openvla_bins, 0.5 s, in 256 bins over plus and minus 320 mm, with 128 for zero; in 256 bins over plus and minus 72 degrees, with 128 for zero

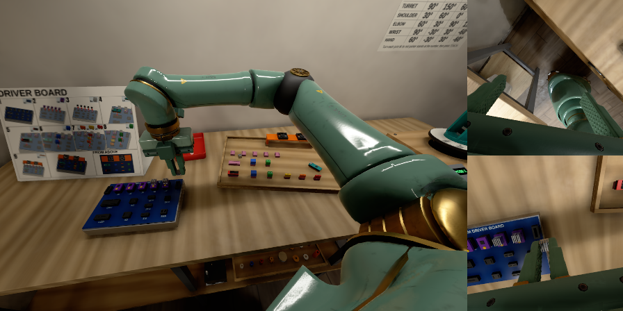R -154 41 434, 1 77 64, 99 -10 10, 12. L -491 160 87, 0 77 64, 79 -39 47, 110. Base. Head -38 40. Camera 415, 0 -77 -64

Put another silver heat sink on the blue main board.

87 136 131 128 130 130 0 128 128 128 128 128 128 255 128 128 128 128 128
